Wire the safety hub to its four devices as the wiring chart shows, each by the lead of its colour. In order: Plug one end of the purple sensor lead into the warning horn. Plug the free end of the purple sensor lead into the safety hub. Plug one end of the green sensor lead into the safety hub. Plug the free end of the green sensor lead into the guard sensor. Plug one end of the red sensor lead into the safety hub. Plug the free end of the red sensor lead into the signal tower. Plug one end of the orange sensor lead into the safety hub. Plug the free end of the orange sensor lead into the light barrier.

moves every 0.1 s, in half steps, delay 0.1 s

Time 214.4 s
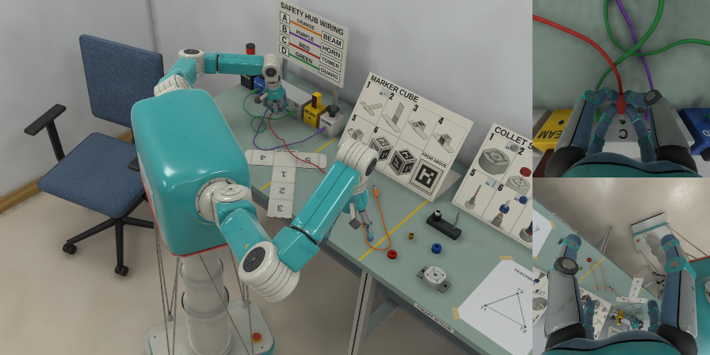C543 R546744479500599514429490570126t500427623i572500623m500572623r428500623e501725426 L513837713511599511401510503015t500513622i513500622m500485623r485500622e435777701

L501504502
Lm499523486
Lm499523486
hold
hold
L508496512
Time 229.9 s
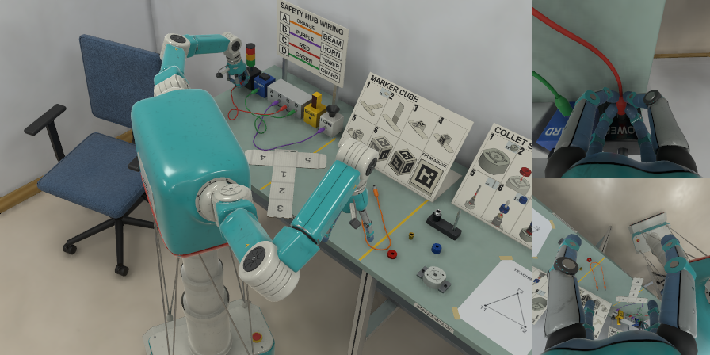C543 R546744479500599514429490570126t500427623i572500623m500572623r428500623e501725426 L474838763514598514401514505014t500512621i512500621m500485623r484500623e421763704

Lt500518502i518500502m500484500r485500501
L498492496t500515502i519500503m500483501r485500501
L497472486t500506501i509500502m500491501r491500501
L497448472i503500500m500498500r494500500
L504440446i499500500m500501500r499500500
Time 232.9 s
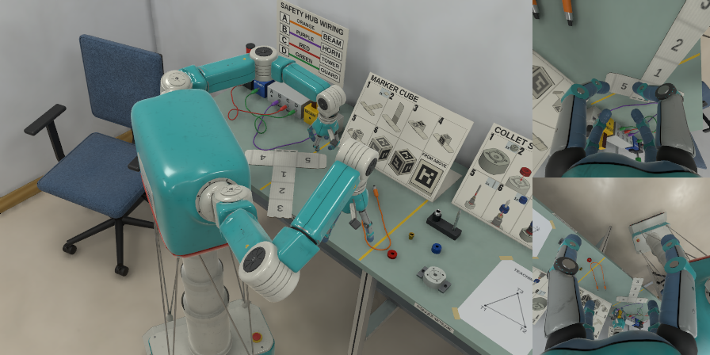C543 R546744478500599514429490570126t500427623i572500623m500572623r428500623e501725426 L551809619495598520446515417047t500530623i530500623m500470623r470500623e502755659

L506524490
L501506497
hold
hold
B500500499
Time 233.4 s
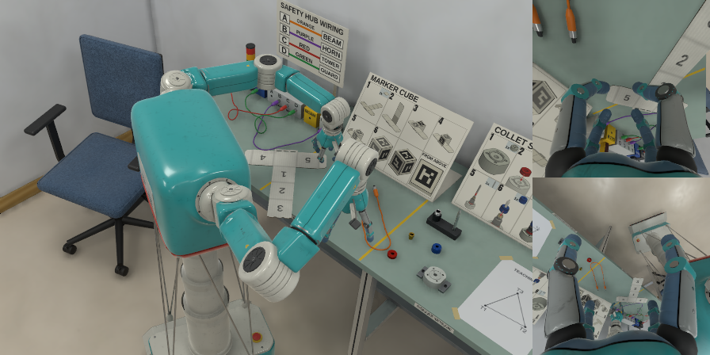C543 R546744478500599514429490570126t500427623i572500623m500572623r428500623e501725426 L552812618496598520446515417047t500530623i530500623m500470623r470500623e502757658

B500500491
B501500475
L498496496 B501500458
R495498496 B501498446
L501496497 B502497439
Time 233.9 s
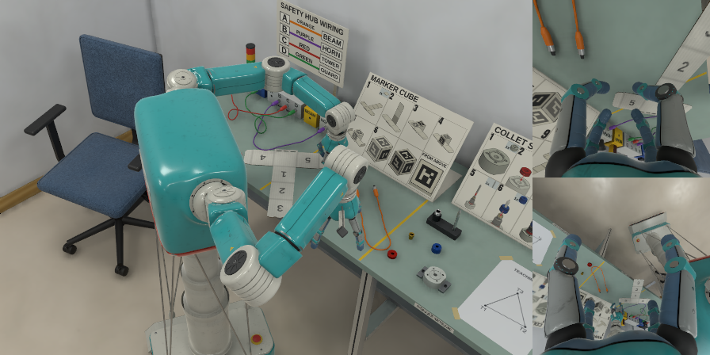C543 R534744467502599514439490578126t500427623i572500623m500572623r428500623e486725422 L559812604499598521436515425047t500530623i530500623m500470623r470500623e513757652

B502495436
R500496500 B502493439
B502491449
B501490464
B501488480
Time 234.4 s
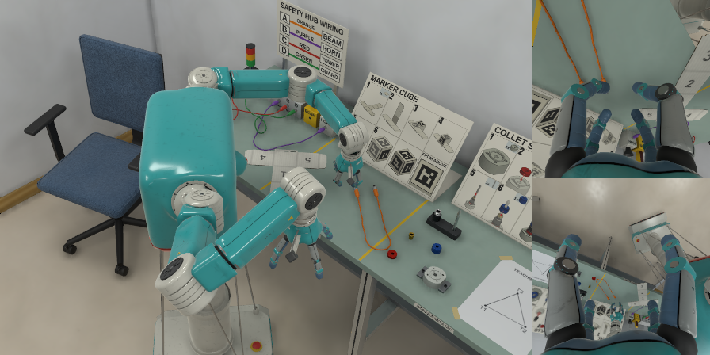C543 R517744454504599514454490588126t500427623i572500623m500572623r428500623e458725419 L566812585502598521423515438047t500530623i530500623m500470623r470500623e531757638

hold
R500498500 L497496503
R499496501
R499496501
hold
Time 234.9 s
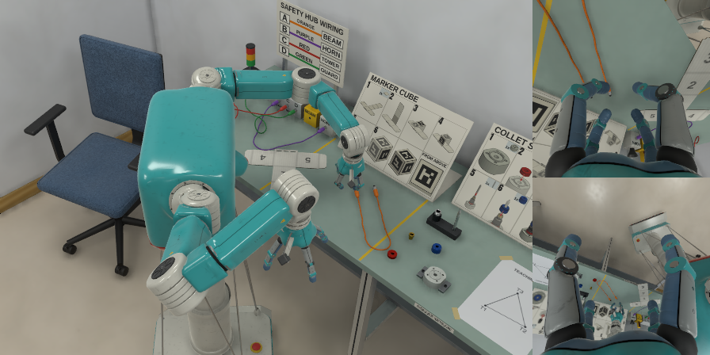C543 R516743454505599513455490589126t500427623i572500623m500572623r428500623e457725419 L566812584502598520422515439047t500530623i530500623m500470623r470500623e533757638

hold
hold
L509512514497498500500 B500500500
L523530528494494500500
L530540544493490501500
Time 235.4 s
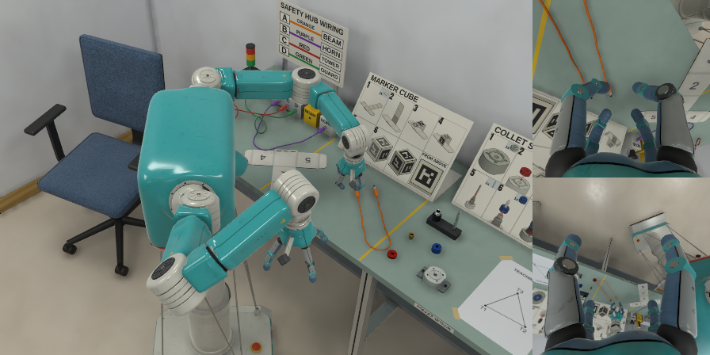C543 R516744454505599513455490589126t500427623i572500623m500572623r428500623e457725419 L570817588502598518424513436047t500530623i530500623m500470623r470500623e532759640

L534546553492488500500
L534550553490488499500
L533552546490488499500
L524548532494492500500
L513540518497496500500
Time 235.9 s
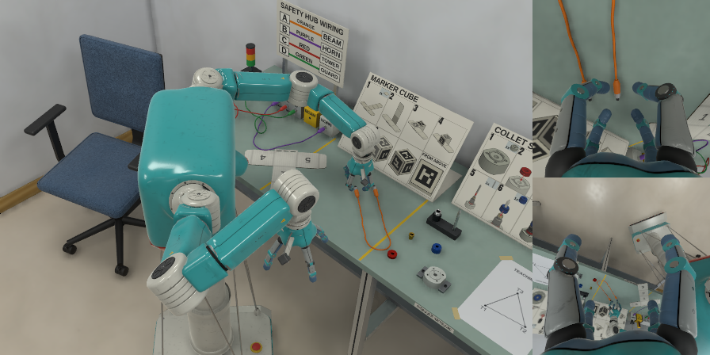C543 R517744454505599513455490589126t500427623i572500623m500572623r428500623e457725419 L578830599500599511431508428047t500530623i530500623m500470623r470500623e530767647

L504522507
L499506504
hold
hold
L500520506500498500500t500496500i496500500m500504500r504500500
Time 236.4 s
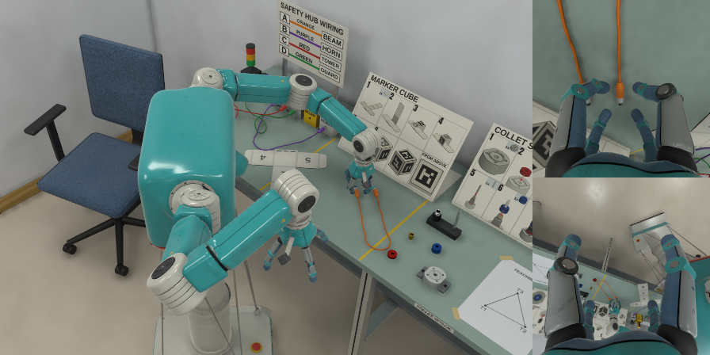C543 R517744454505599513455490589126t500427623i572500623m500572623r428500623e457725419 L579834601500599510431508428046t500530623i530500623m500470623r470500623e530769647

L503544511t500495500i495500500m500505500
L501546510t500495500i495500500r505500500
L499534504t500495500i495500500m500505500r505500500
L497520500t500495500i495500500m500505500r505500500
L497506500t500495500i495500500m500505500r505500500
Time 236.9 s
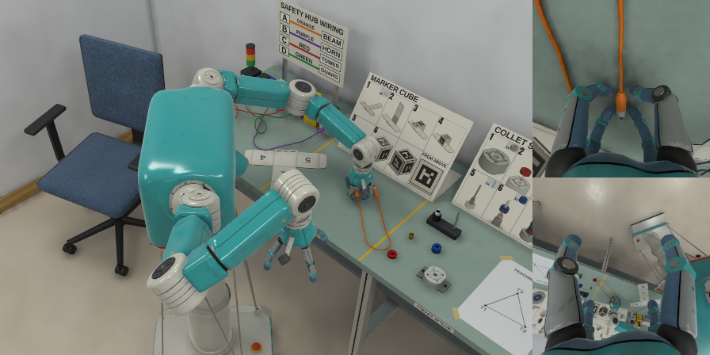C543 R516744454505599514455490589126t500427623i572500623m500572623r428500623e457725419 L579844602500599510432507427031t500521623i522500623m500477623r477500623e528775646

L499502501t500495500i495500500m500505500r505500500
L500502503500498500500t500495500i495500500m500505500r505500500
Lt500495500i495500500m500505500r505500500
Lt500496500i496500500m500505500r505500500
Lt500496500i496500500m500501500r503500500
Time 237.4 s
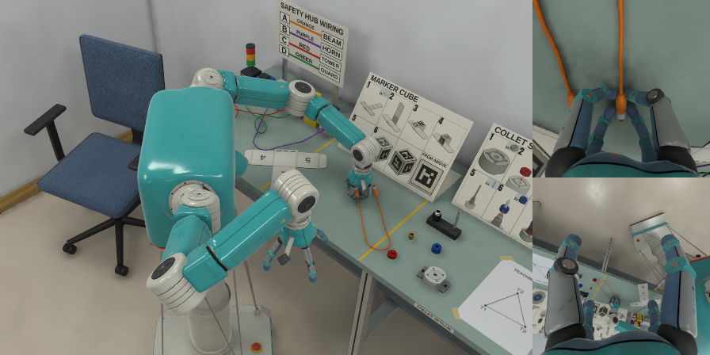C543 R516744454505599514455490589126t500427623i572500623m500572623r428500623e457725419 L579844602500600510432507427020t500515623i516500623m500482624r482500624e528775646

Lt500501500i496500500r500500499
Lt500499500i499500500m500503499r502500499
Lt500492496i488500494m500516493r515500493
Lt500483490i478500485m500527484r527500484
Lt500478486i470500478m500533477r533500477
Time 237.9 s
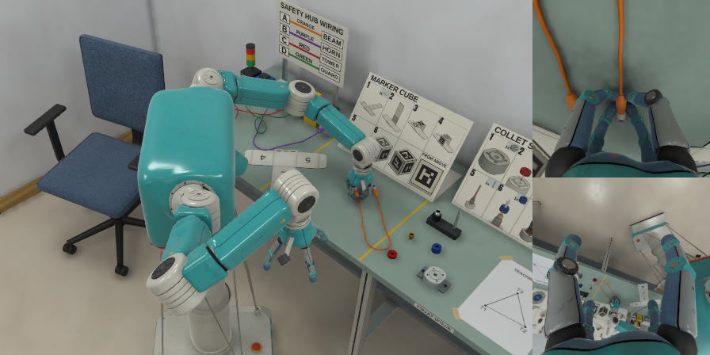C543 R516744454505599514455490589126t500427623i572500623m500572623r428500623e457725419 L579844602500600510432507427016t500513622i513500622m500484623r484500623e528775646

Lr531500478
Lt500480487i472500480m500531478
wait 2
L494470503e504480510
L489440503e503460525
L482418510500502500500t500486491i479500486m500524485r524500485e500456537
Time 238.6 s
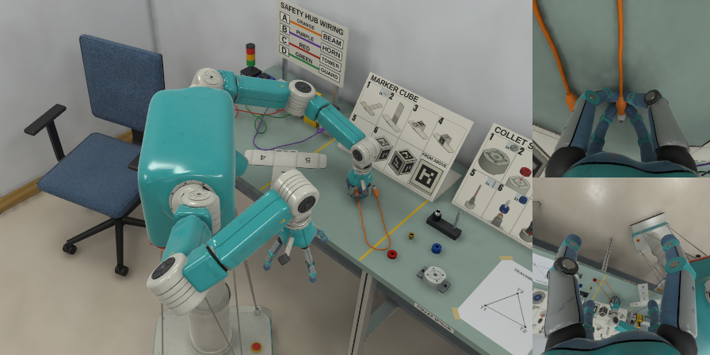C543 R517744454505599513455490589126t500427623i572500623m500572623r428500623e457725419 L578840602500599510432507427014t500512622i513500621m500485623r485500622e529771648

L473410524500504500500t500486492i480500488m500523486r522500487e495454551
L461410546500508500500
L448418564501514501500t500484490i477500485m500526483r525500484
L437430578501518501500t500482489i474500482m500529481r528500481
L429438587501520501500t500480487i472500479m500531478r531500478
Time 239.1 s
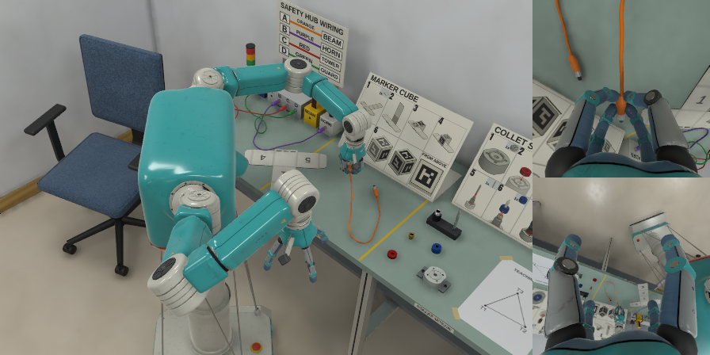C543 R517744454504599514455490589126t500427623i572500623m500572623r428500623e457725419 L566817616501599511425508434014t500512622i513500622m500484623r485500622e523759669

L427450591501520501500
L427460594501522501500
L427470600501524501500
L426478607501524501500
L426486607503524500500
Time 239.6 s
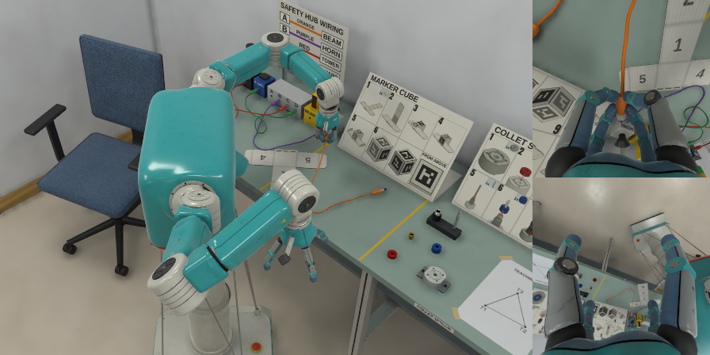C543 R517744454504599514455490589126t500427623i572500623m500572623r428500623e457725419 L547807644504599511413509452014t500512622i513500621m500485623r485500622e500750694

L424492602503524500500t500483489i475500483m500528481r528500482e383456562
L426494601501524501500t500486492i480500488m500523486r522500487
L429496601501526501500
L429502604501526499500r523500486
L427508605501524499500
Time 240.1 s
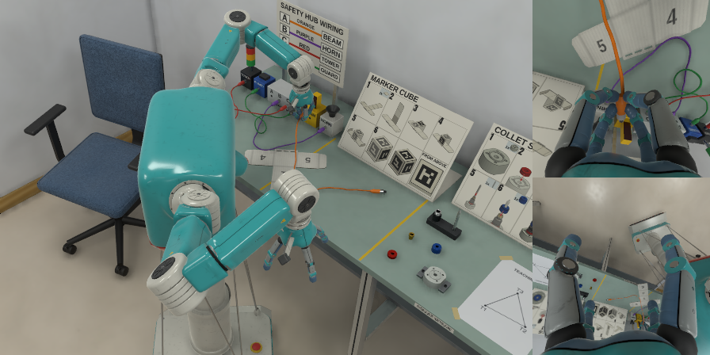C543 R516744454504599514455490589126t500427623i572500623m500572623r428500623e457725419 L529807669507599512404510472014t500512622i513500622m500484623r485500623e466737707

L426512604503522500500
L426514601503522500500
L431522601501522501500
L434530601500520500500
L439538602501518499500e460480483
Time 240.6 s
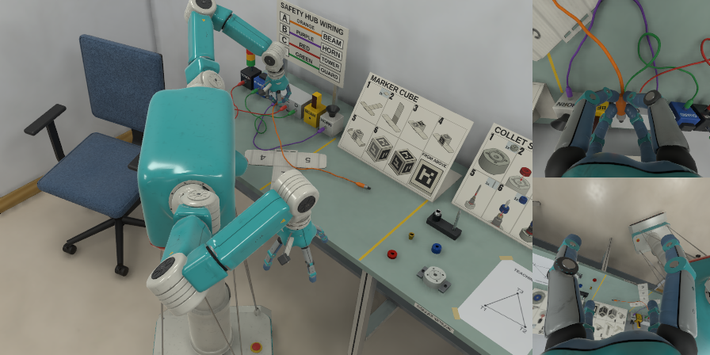C543 R516744454505599514455490589126t500427623i572500623m500572623r428500623e457725419 L510812698509599511401510493014t500512622i513500622m500484623r485500622e442722702

L443544601503516500500
L450552594500512500500t500485491i478500486m500525485r524500485
L457556587500506500500t500486492i480500487m500523486r523500486
R500498500 L471558570
L483556551t500484490i477500485m500526483r526500483
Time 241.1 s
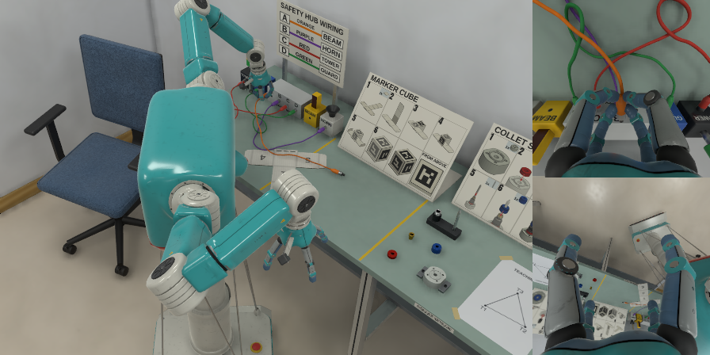C543 R516744454505599514455490589126t500427623i572500623m500572623r428500623e457725419 L497827723511599510401511503014t500512622i513500622m500484623r485500622e442724702

L496548530t500485491i479500486m500524485r524500485
L504536516t500486492i480500488m500523486r523500486
L504518507
L500504503
hold
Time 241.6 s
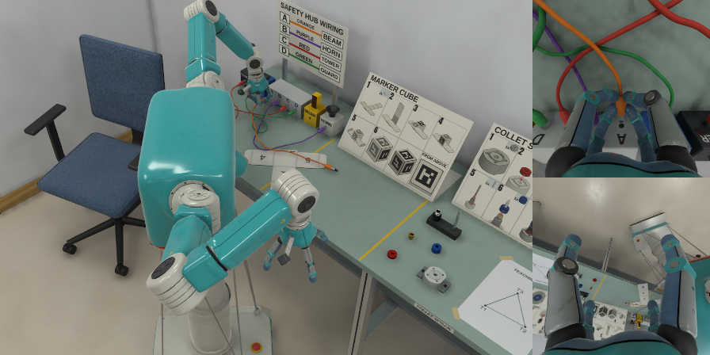C543 R516744454505599513455490589126t500427623i572500623m500572623r428500623e457725419 L496838730511599511401511503014t500512622i513500622m500484623r485500622e447729705

hold
L510496510
L520496520
L520498517
L514500511
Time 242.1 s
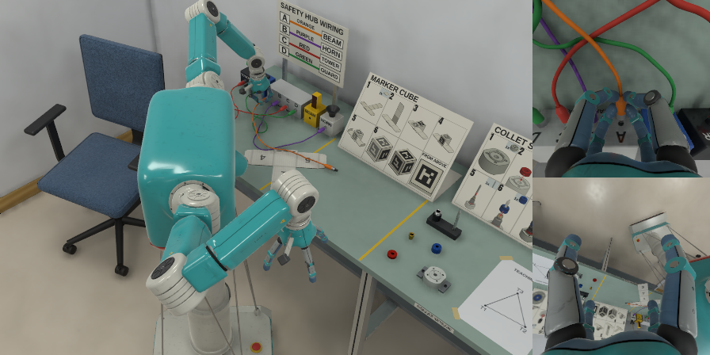C543 R516744454505599513455490589126t500427623i572500623m500572623r428500623e457725419 L499838733511599511401511503014t500512622i513500622m500484623r485500622e449731706

L511498511
L511496511
Lt500485491i478500486m500525485r524500485
L507496504501500499500t500483489i475500483m500527482r527500482
Lt500481487i473500480m500530479r530500479
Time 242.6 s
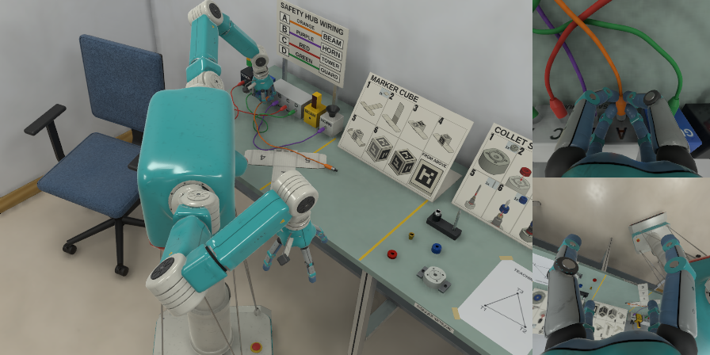C543 R516744454505599514455490589126t500427623i572500623m500572623r428500623e457725419 L501838734511599510401510503014t500512622i513500622m500485623r485500622e450733706

Lt500480486i472500479m500531478r531500478
L506496506
L509494511
L514494517
L516494521503500497500
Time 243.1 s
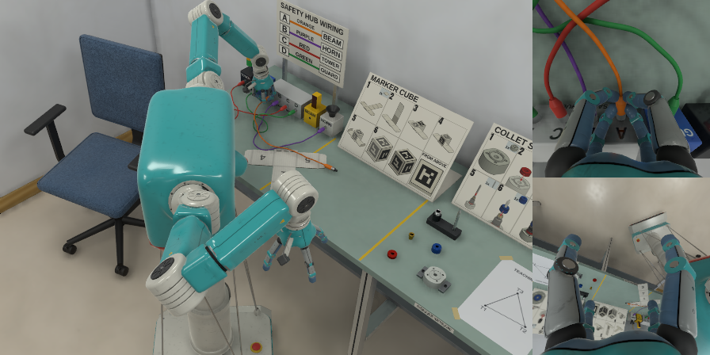C543 R516744454505599514455490589126t500427623i572500623m500572623r428500623e457725419 L501838735510599510401510503014t500512622i513500621m500485623r486500622e450733707

L517494522504500496500
L514496520504500496500
hold
hold
hold
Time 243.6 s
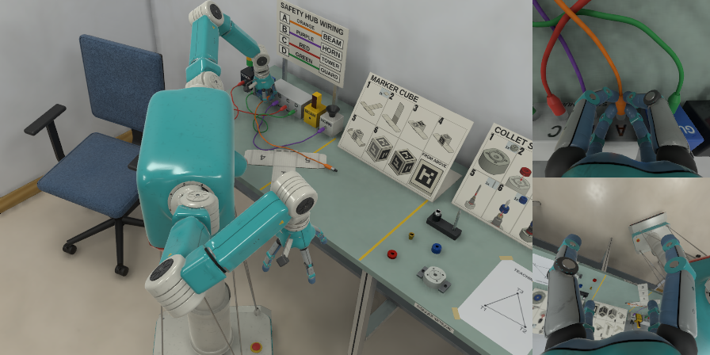C543 R516744453505599514455490589126t500427623i572500623m500572623r428500623e457725419 L502838735511599511401511504014t500512622i513500621m500485623r486500622e451734707

L506496508
L497496500
L496498499
hold
Lt500486492i479500487m500524485r524500485
